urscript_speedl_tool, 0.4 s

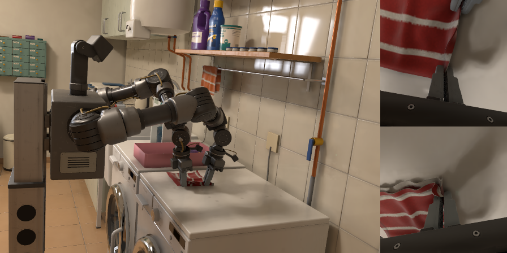R 112 506 1495, -22 98 2, 36 10 -93, 4. L 15 505 1458, 12 98 15, 36 10 -93, 4. Base. Camera 1375, 2 18 98, 100 -8 0

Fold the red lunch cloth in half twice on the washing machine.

speedl(in_tool([-0.012, -0.017, -0.058, -0.11, 0.00, 0.02]), a=5) # right
rq_move(255) # right
speedl(in_tool([0.011, -0.017, -0.058, -0.11, 0.00, -0.02]), a=5) # left
rq_move(243) # left
set_base([0.000, 0.000, 0.000])
